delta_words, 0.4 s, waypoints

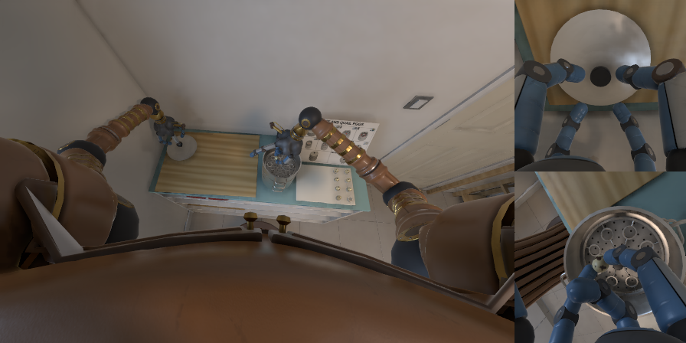R 104 770 410, -32 94 -7, 93 33 16, 96, tips 0 -141 158, 18 2 180, 0 -26 113, -19 -1 180. L -522 928 625, 0 100 0, 64 0 -77, 64, tips 0 42 179, 41 0 179, 0 -41 179, -41 0 179. Base. Camera 1050, 0 92 39, 100 0 0

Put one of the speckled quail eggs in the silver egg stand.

R left 33 down 8 away 11 cw 9 close 1t500500500i488500494m500500500r512500494 L right 0 tipaway 0 open 1t500500500i501500500m500500500r500500501 B500500500
